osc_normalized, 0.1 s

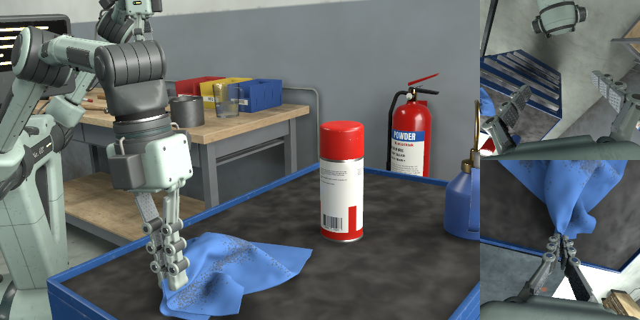R 501 -669 49, 9 -9 -99, 81 -57 13, 3. L 406 -36 244, 0 0 -100, 0 100 0, 116. Camera 576 -1196 331, 3 96 -27, 100 -4 -6

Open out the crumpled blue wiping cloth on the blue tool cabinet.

[-0.003, -0.019, -0.043, 0.007, 0.017, 0.007, 0.91, 0.000, 0.000, 0.000, 0.000, 0.000, 0.000, -1.00]
